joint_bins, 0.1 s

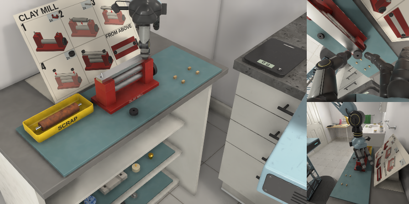R joints 2 30 -8 107 6 43 45, 685 -88 149, 0 0 -100, 53 -85 0, 38, tips 0 -32 176, 30 123 158, 0 29 178, -30 124 157. Torso joints 530. Camera 101 723 736, 44 -64 -63, -82 -57 1

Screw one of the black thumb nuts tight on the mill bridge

134 128 136 128 122 128 97 63 128 128 128 128 128 128 128 128 128 128 128 128 128
